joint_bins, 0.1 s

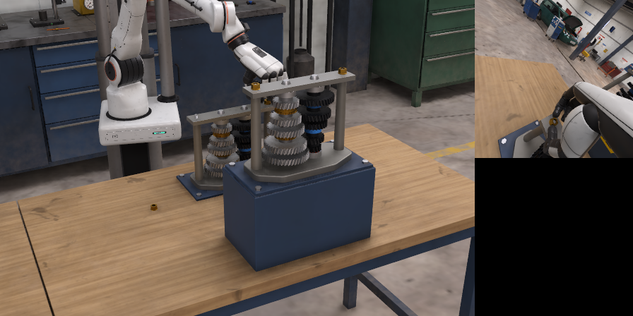R joints -34 17 87 4 48 -39, 583 428 1020, 0 0 -100, 62 79 0, 10, tips 24 44 154, 26 88 156, 9 63 108, -14 58 96, -30 56 86. Torso joints 425. Base. Camera 2315 79 1676, -90 13 -43, 16 99 -2

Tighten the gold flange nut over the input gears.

128 128 128 128 128 128 15 124 130 128 132 126 128 128 128 128 128 128 128 128 128 128 128 128 128 128
